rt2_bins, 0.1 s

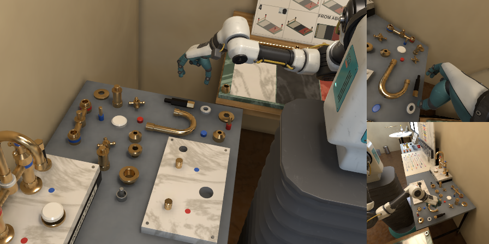R 395 -377 164, 0 -1 -100, 97 -25 0, 72, tips 15 3 124, 24 91 125, 6 91 125, -10 40 66, -21 39 60. Base. Camera 304 664 938, 8 -72 -69, -98 -18 8

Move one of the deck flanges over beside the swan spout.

0 119 127 122 128 128 123 62 128 128 128 128 128 128 128 128 128 128 128 128 128 128 128 128 128 128
